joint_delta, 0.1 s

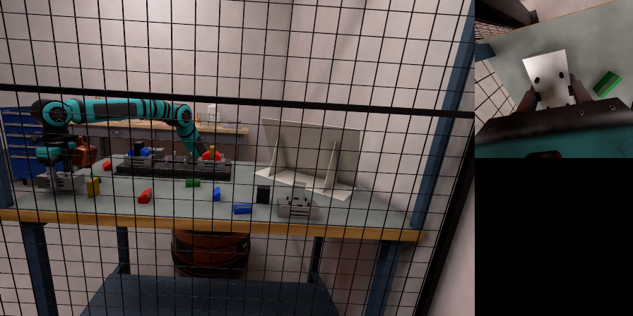R joints 41 31 61 0 88 -120, 735 -593 44, 0 0 -100, -98 20 0, 56. Base. Camera 1563 -170 346, -95 20 -25, 19 98 6

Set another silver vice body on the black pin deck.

R498480471500547502490 B500500500
